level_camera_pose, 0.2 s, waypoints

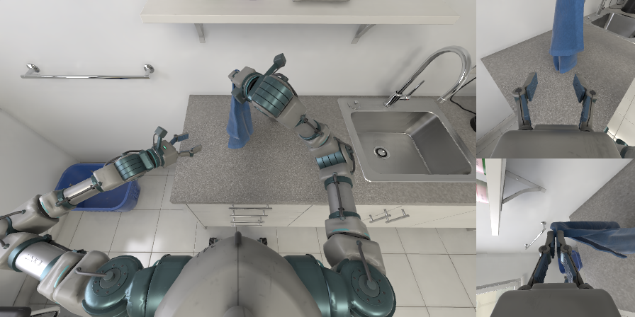R -10 374 491, -37 42 83, 58 80 -15, 2. L -167 577 399, 66 36 66, 71 0 -70, 65. Base. Head 0 60. Camera 1676, 0 87 50, 100 0 0
R498593373463542583558580485002 L458644350566536566571500430065 B500500500 E500500

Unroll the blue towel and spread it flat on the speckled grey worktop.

R497593374468544584549584475000
